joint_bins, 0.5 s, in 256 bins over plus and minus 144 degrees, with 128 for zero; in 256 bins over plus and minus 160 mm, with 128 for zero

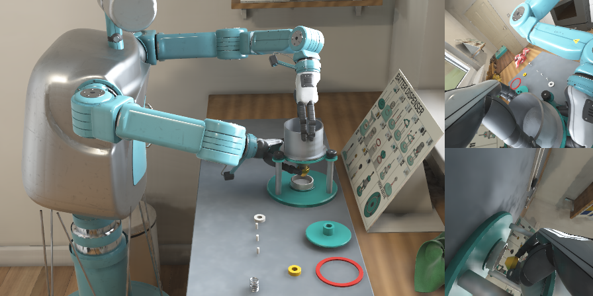R joints 99 22 -118 115 -3 -80 37, 584 -62 76, 83 -41 -37, 45 89 2, 15, tips 15 26 125, 15 67 125, 6 45 63. L joints 104 3 -73 54 103 -74 -37, 589 -67 196, 0 0 -100, -5 100 0, 96, tips 15 12 123, 21 -103 125, 3 -100 125. Torso joints 199. Base. Camera 448 -1522 865, -4 89 -45, 100 3 -3

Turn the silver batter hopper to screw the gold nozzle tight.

128 128 128 128 128 128 128 0 128 128 128 128 128 128 128 128 128 135 133 115 149 104 135 195 255 128 135 125 128 120 124 129 119 126 129 128 128 128
